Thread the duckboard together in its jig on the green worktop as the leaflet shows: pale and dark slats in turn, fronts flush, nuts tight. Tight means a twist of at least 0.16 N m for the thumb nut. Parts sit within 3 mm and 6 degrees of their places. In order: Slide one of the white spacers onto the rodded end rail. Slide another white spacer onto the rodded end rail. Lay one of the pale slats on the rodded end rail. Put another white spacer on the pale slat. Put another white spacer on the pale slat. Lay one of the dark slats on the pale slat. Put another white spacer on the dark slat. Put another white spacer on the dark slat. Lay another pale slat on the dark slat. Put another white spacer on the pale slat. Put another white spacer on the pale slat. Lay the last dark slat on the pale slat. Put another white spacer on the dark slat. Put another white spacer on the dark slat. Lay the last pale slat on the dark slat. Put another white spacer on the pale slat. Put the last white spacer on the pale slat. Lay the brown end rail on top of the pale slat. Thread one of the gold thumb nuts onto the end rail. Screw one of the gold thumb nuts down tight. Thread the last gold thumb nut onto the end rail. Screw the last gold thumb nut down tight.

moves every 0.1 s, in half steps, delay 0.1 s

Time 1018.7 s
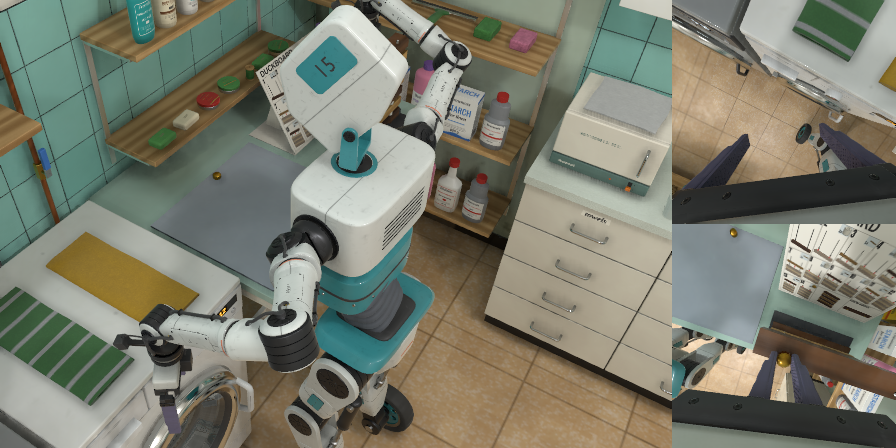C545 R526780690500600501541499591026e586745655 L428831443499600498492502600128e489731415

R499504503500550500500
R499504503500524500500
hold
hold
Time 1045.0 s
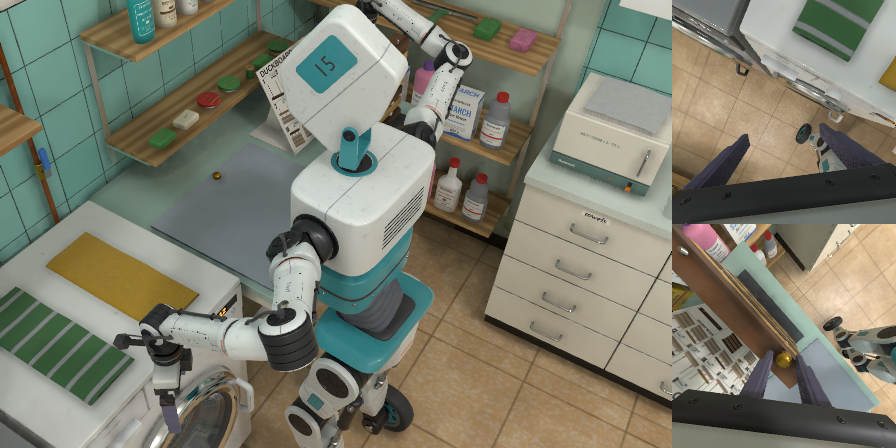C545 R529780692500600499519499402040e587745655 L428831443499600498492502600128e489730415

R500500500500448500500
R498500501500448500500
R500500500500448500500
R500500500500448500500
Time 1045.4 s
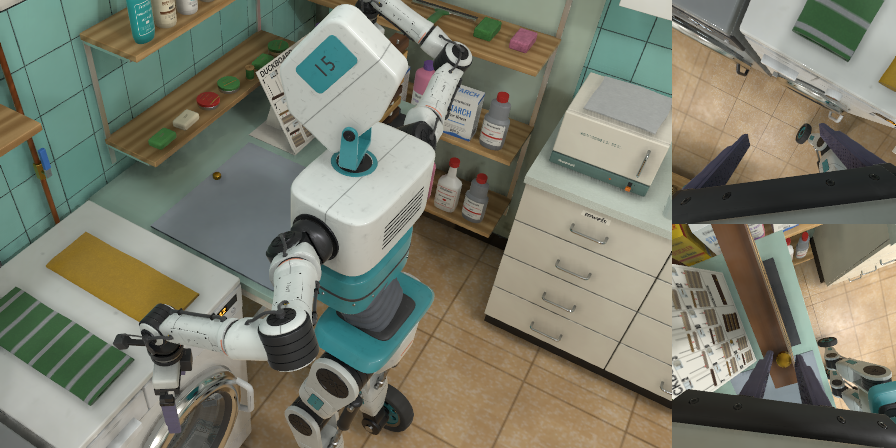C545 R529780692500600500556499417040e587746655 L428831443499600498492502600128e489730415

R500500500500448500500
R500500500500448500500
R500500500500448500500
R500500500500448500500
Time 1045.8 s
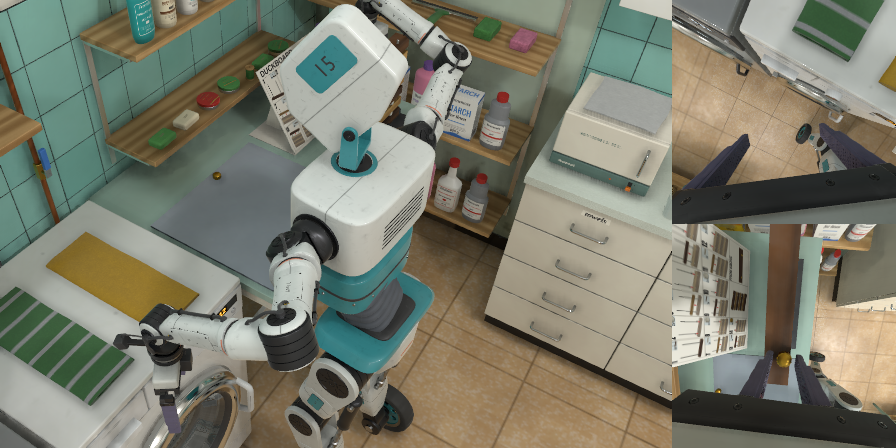C545 R528780692501600500584499446040e587746655 L428831443499600498492502600128e489730415

R500500500500448500500
R500500500500448500500
R500500500500448500500
R500500500500448500500
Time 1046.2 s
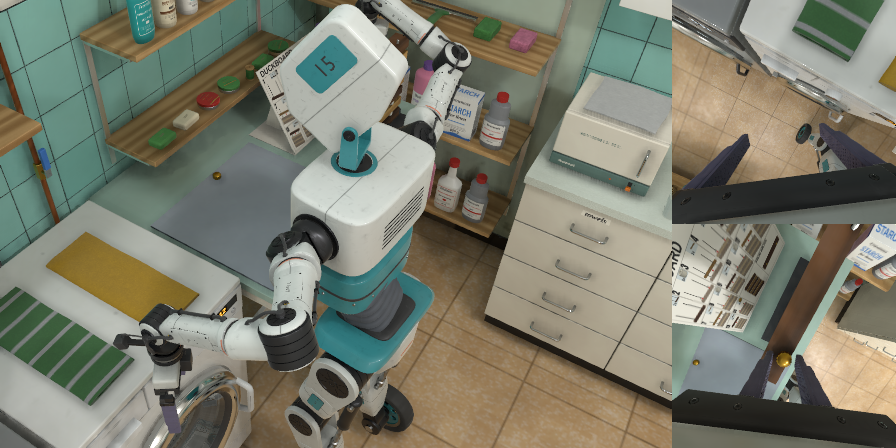C545 R527780692501600500599499483040e586747656 L428831443499600498492502600128e489730415

R500500500500448500500
R501500502500448500500
R501500502500458500500
R500500500500478500500
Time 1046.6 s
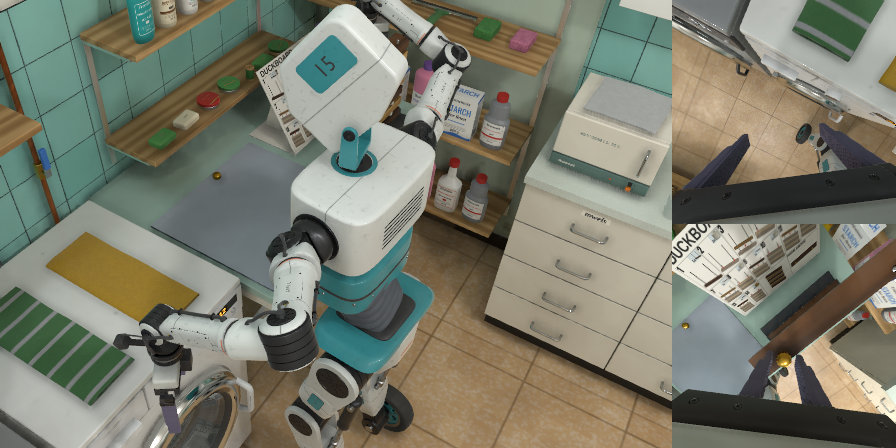C545 R527780691501600500597499523040e586747656 L428831443499600498492502600128e489730415

hold
hold
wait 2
R499500498
hold
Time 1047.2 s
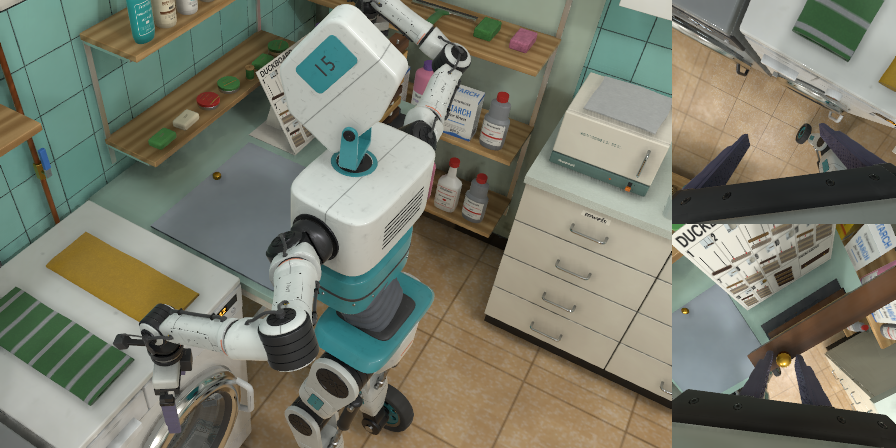C545 R527780691501600500595499532040e586747656 L428831443499600498492502600128e489730415

R500500500
hold
hold
R500500500500500500496
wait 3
R500500500500500500496
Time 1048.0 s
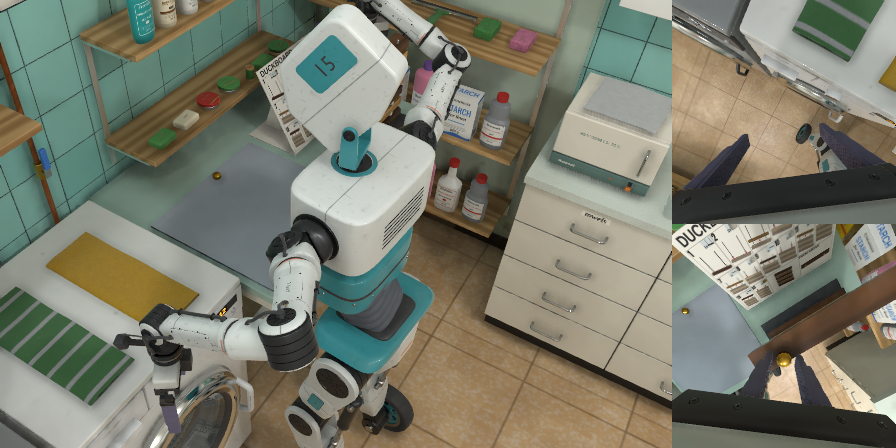C545 R527780691501600500595499532040e586747656 L428831443499600498492502600128e489730415

hold
R500500500500500500496
hold
R500500500500500500496
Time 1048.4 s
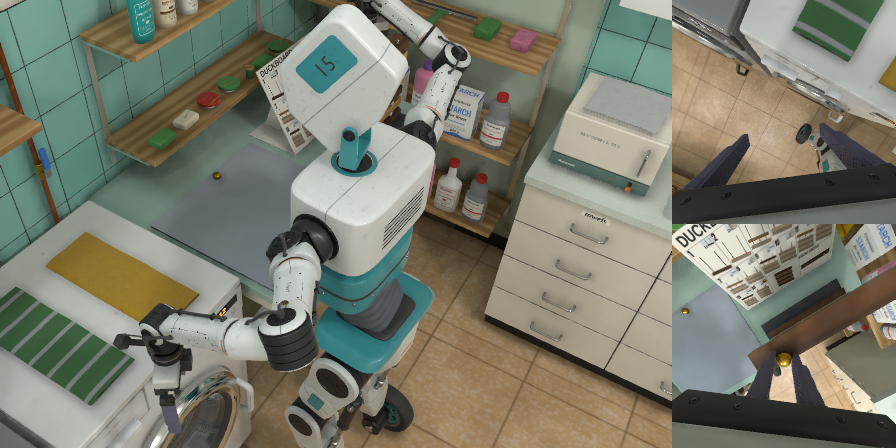C545 R527780691501600500595499532029e586747656 L428831443499600498492502600128e489730415

hold
R500500500500500500496
hold
hold
hold
hold
R500500500500500500505
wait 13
R500500500500514500500
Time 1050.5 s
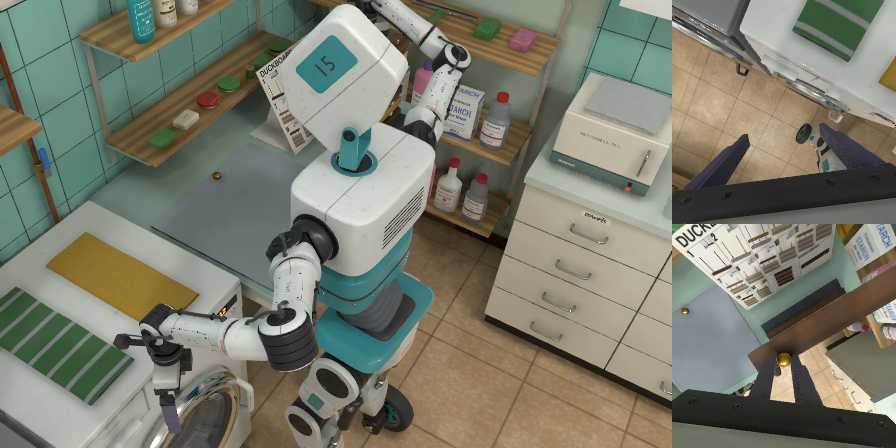C545 R527780691501600500595499532026e586747656 L428831443499600498492502600128e489730415

R500500500500544500500
R500500500500566500500
R500500500500572500500
R500500500500574500500
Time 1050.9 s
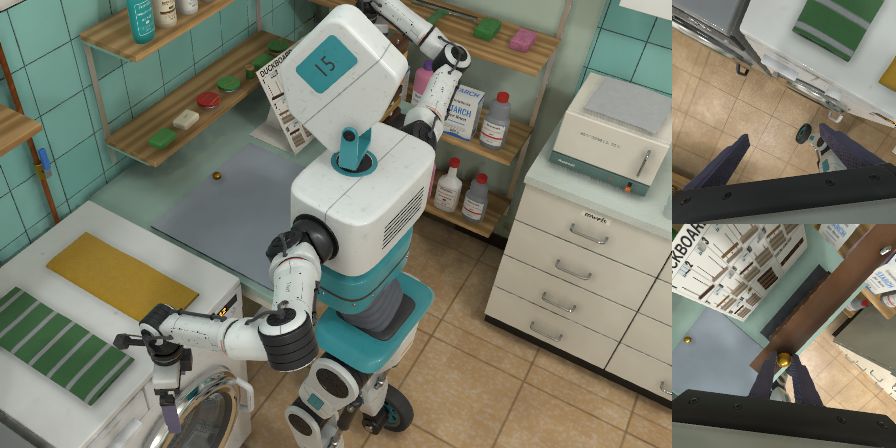C545 R527780692501600500600499497026e586747656 L428831443499600498492502600128e489730415

R500500500500574500500
R500500500500574500500
R500500500500574500500
R500500500500574500500
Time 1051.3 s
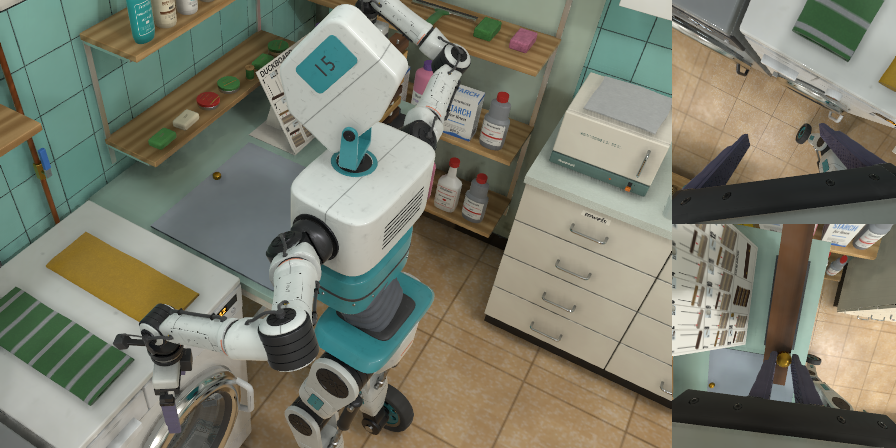C545 R528780692501600500583499444026e586748656 L428831443499600498492502600128e489730415

R500500500500574500500
R500500500500572500500
R500500500500572500500
R500500500500574500500
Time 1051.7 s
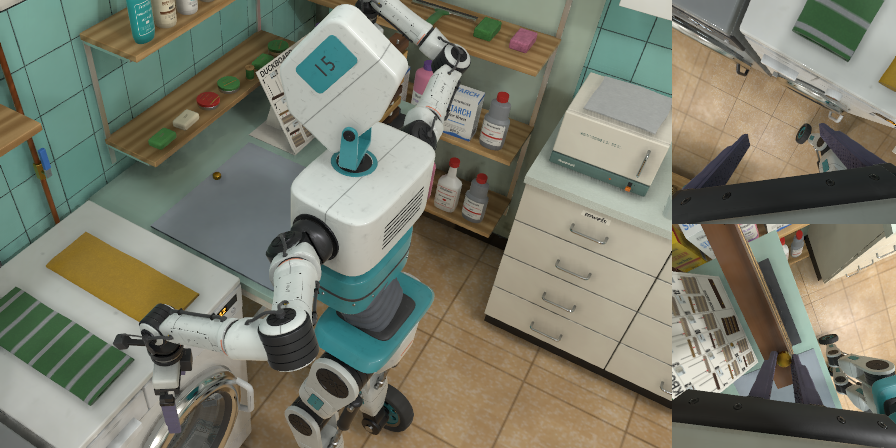C545 R529780692500600499547499412026e586748656 L428831443499600498492502600128e489730415

R500500500500574500500
R500500500500574500500
R500500500500560500500
R500500500500530500500
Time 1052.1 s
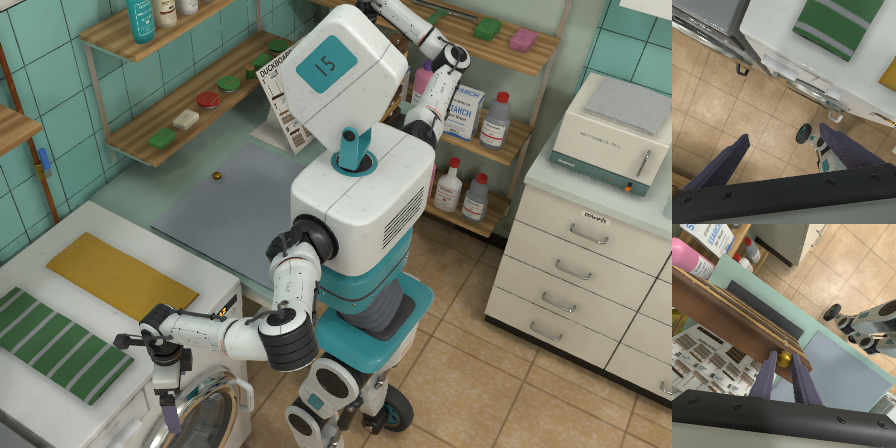C545 R530780692500600499492499400026e586748656 L428831443499600498492502600128e489730415

hold
hold
R500500500500500500515
hold
hold
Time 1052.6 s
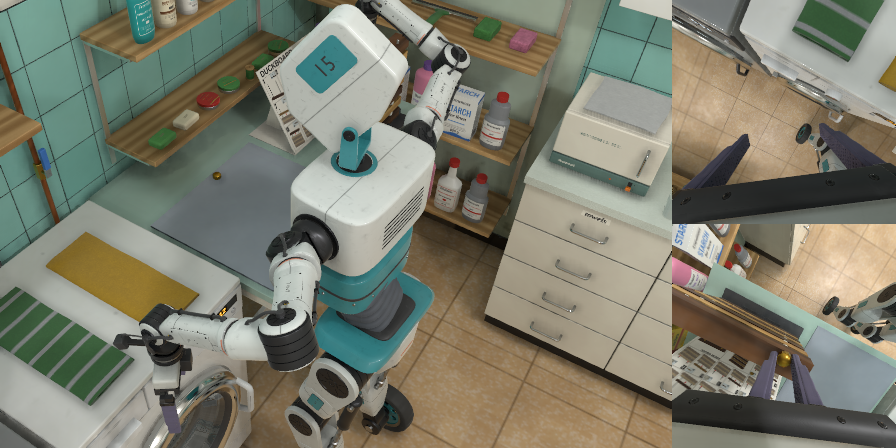C545 R530780691500600499479499402026e586748656 L428831443499600498492502600128e489730415

hold
hold
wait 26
R500500500500510500500e503492498
R500500500500520500500
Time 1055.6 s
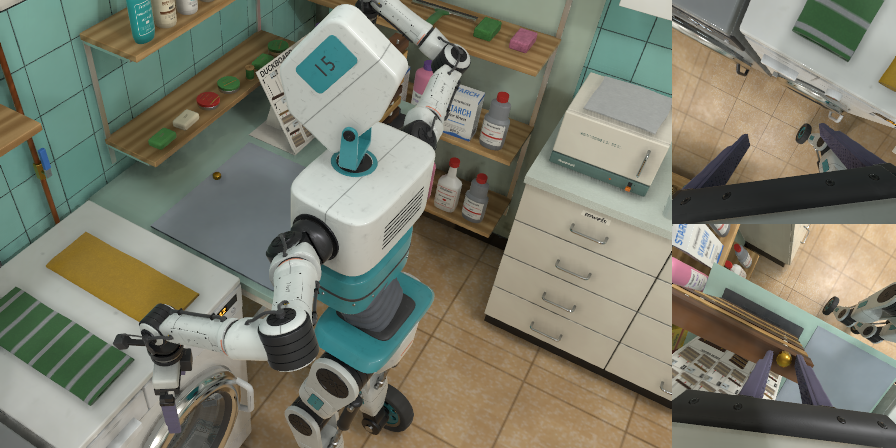C545 R530780691500600499479499402041e586748656 L428831443499600498492502600128e489730415

R500500500500520500500e504486495
R500502500500514500500e507478492
hold
hold
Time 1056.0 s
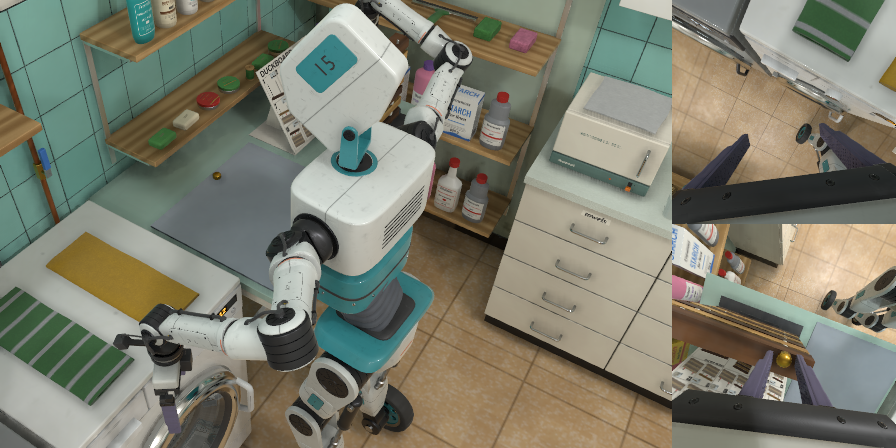C545 R530780691500600499466499406041e587744655 L427831443499600498492502600128e489730415

hold
hold
hold
R500500500500500500496
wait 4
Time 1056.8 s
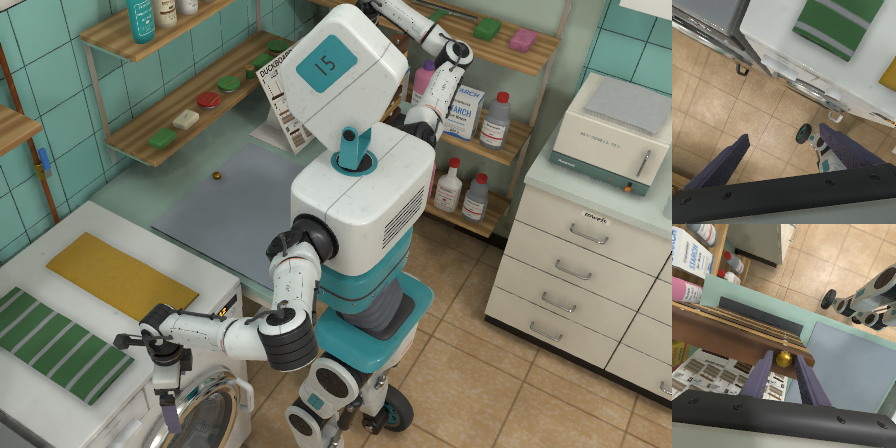C545 R530780691500600499466499406041e587744655 L428831443499600498492502600128e489730415

R500500500500500500496
hold
R500500500500500500496
hold
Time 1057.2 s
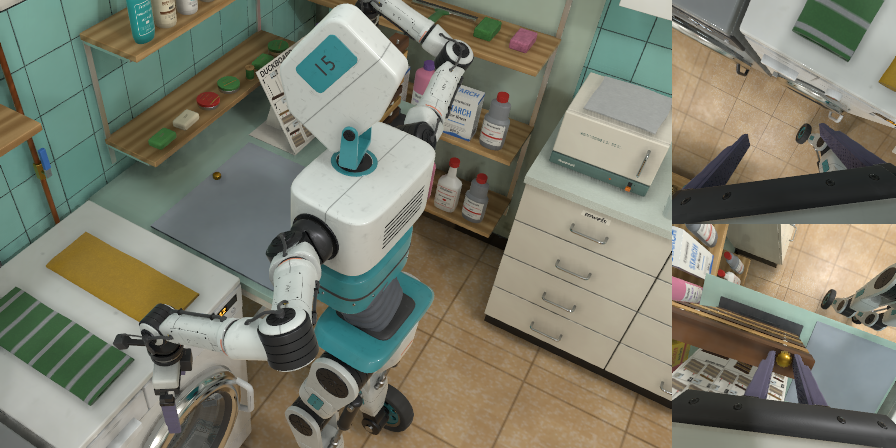C545 R530780691500600499466499406029e587744655 L428831443499600498492502600128e489730415

R500500500500500500496
hold
R500500500500500500496
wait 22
R500500500500502500500
hold
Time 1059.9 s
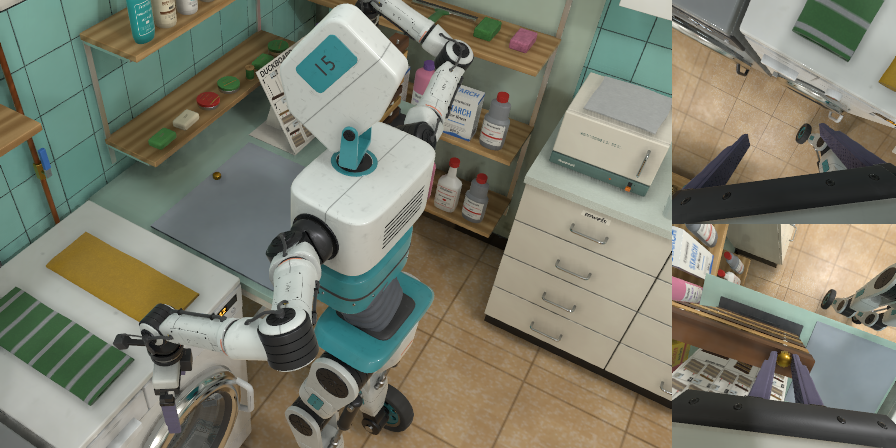C545 R530780691500600499466499406027e587744655 L428831443499600498492502600128e489730415

R500500500500502500500
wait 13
R500500500500500500515
R500500500500500500514
hold
hold
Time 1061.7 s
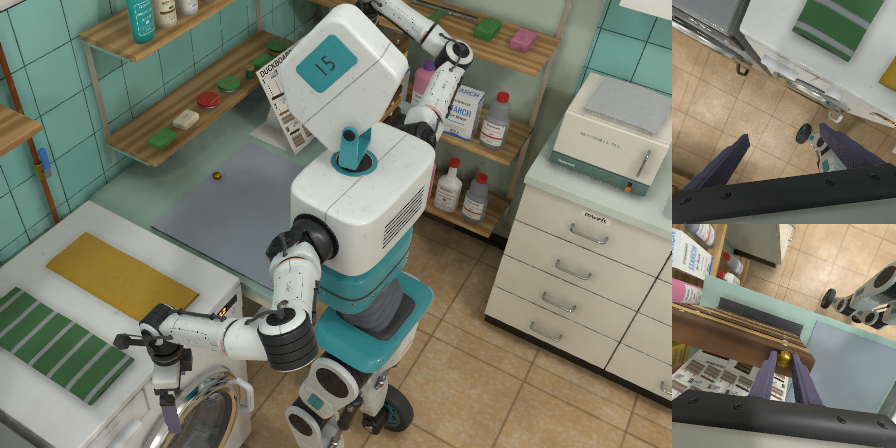C545 R530780691500600499465499406027e587744655 L428831443499600498492502600128e489730415

hold
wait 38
R500500500500500500496
hold
hold
